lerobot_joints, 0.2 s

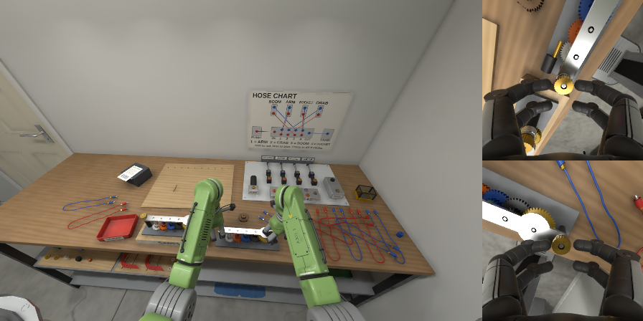R joints -9 -30 91 42 133 129 -150, 463 -139 85, 0 0 -100, 38 -93 0, 30, tips 19 -23 130, 18 23 130, -18 23 131, -18 -23 130. L joints -11 -5 46 77 106 163 140, 482 122 86, 0 0 -100, -92 -38 0, 31, tips 18 23 131, 18 -23 130, -18 -23 130, -18 23 130. Torso joints 772. Base. Camera 119 3 769, 77 3 -63, 3 -100 0
{"right_j1.pos": -8.7, "right_j2.pos": -30.4, "right_j3.pos": 91.3, "right_j4.pos": 42.4, "right_j5.pos": 133.3, "right_j6.pos": 129.4, "right_j7.pos": -150.2, "right_grip.pos": 23, "right_thumb_x.pos": 18.9, "right_thumb_y.pos": -22.8, "right_thumb_z.pos": 130.4, "right_index_x.pos": 18.4, "right_index_y.pos": 22.8, "right_index_z.pos": 130.4, "right_middle_x.pos": -18.4, "right_middle_y.pos": 23.0, "right_middle_z.pos": 130.7, "right_ring_x.pos": -18.4, "right_ring_y.pos": -22.8, "right_ring_z.pos": 130.2, "left_j1.pos": -10.7, "left_j2.pos": -5.4, "left_j3.pos": 46.3, "left_j4.pos": 77.1, "left_j5.pos": 106.2, "left_j6.pos": 163.4, "left_j7.pos": 139.5, "left_grip.pos": 24, "left_thumb_x.pos": 18.2, "left_thumb_y.pos": 23.4, "left_thumb_z.pos": 130.5, "left_index_x.pos": 18.4, "left_index_y.pos": -23.3, "left_index_z.pos": 130.2, "left_middle_x.pos": -18.4, "left_middle_y.pos": -22.8, "left_middle_z.pos": 130.3, "left_ring_x.pos": -18.4, "left_ring_y.pos": 22.8, "left_ring_z.pos": 130.3, "t1.pos": 771.5, "forward.pos": 0.0, "left.pos": 0.0, "turn_left.pos": 0.0}

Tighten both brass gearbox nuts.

{"right_j1.pos": -8.5, "right_j2.pos": -27.5, "right_j3.pos": 83.7, "right_j4.pos": 49.5, "right_j5.pos": 130.5, "right_j6.pos": 133.7, "right_j7.pos": -159.0, "right_grip.pos": 23, "right_thumb_x.pos": 18.9, "right_thumb_y.pos": -23.2, "right_thumb_z.pos": 130.4, "right_index_x.pos": 18.4, "right_index_y.pos": 22.7, "right_index_z.pos": 130.5, "right_middle_x.pos": -18.4, "right_middle_y.pos": 23.2, "right_middle_z.pos": 130.8, "right_ring_x.pos": -18.4, "right_ring_y.pos": -22.1, "right_ring_z.pos": 130.2, "left_j1.pos": -10.8, "left_j2.pos": -8.5, "left_j3.pos": 51.2, "left_j4.pos": 73.1, "left_j5.pos": 113.1, "left_j6.pos": 156.0, "left_j7.pos": 152.2, "left_grip.pos": 24, "left_thumb_x.pos": 18.2, "left_thumb_y.pos": 23.5, "left_thumb_z.pos": 130.5, "left_index_x.pos": 18.4, "left_index_y.pos": -23.6, "left_index_z.pos": 130.4, "left_middle_x.pos": -18.4, "left_middle_y.pos": -22.2, "left_middle_z.pos": 129.9, "left_ring_x.pos": -18.4, "left_ring_y.pos": 22.2, "left_ring_z.pos": 129.9, "t1.pos": 776.4, "forward.pos": 0.0, "left.pos": 0.1, "turn_left.pos": 0.0}
